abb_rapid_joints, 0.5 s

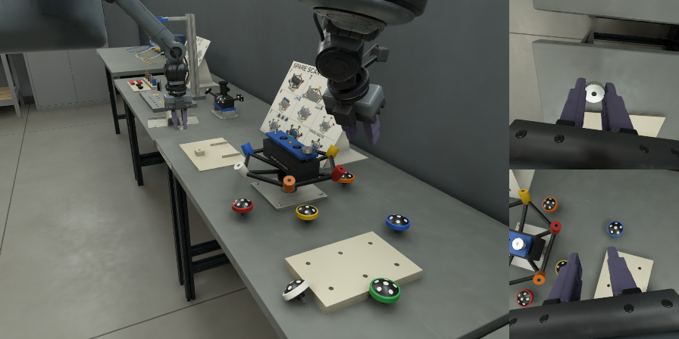R joints 78 56 -95 116 -46 -28 -70, 530 -185 266, 51 26 -82, 45 -89 0, 36. L joints 71 73 -121 70 -40 10 0, 339 635 53, 0 1 -100, 100 -6 0, 24. Torso joints 559. Base. Camera 53 -768 531, 35 83 -43, 92 -39 0
T_ROB_R: MoveAbsJ [78.4,56.2,-94.6,115.6,-46.4,-27.9,-69.8], vmax, fine, tool0;
T_ROB_R: g_MoveTo 36.0;
T_ROB_L: MoveAbsJ [70.7,73.1,-121.5,69.9,-40.4,9.6,-0.4], vmax, fine, tool0;
T_ROB_L: g_MoveTo 24.2;
Set_torso [558.8];
Set_base [0.0,0.0,0.0];

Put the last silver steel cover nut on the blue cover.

T_ROB_L: MoveAbsJ [72.3,74.4,-120.6,72.3,-42.8,8.2,0.5], vmax, fine, tool0;
T_ROB_L: g_MoveTo 0.0;
